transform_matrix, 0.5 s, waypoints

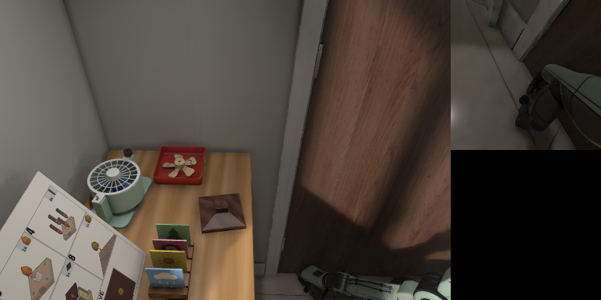R 405 -311 8, 0 0 -100, 57 -82 0, 18, tips 22 30 128, 23 82 130, 8 52 90, -13 48 79. Base. Camera 735 410 1426, 3 -76 -65, -100 -4 0
matrix: 0.823 0.568 0.003 0.405 0.568 -0.823 0.001 -0.311 0.003 0.001 -1.000 0.008; gripper: 0.018; thumb: 0.022 0.030 0.128; index: 0.023 0.082 0.130; middle: 0.008 0.052 0.090; ring: -0.013 0.048 0.079
base: 0.000 0.000 0.000

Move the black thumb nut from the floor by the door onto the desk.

matrix: 0.823 0.568 0.003 0.405 0.568 -0.823 0.001 -0.312 0.003 0.001 -1.000 -0.003; middle: 0.008 0.052 0.089
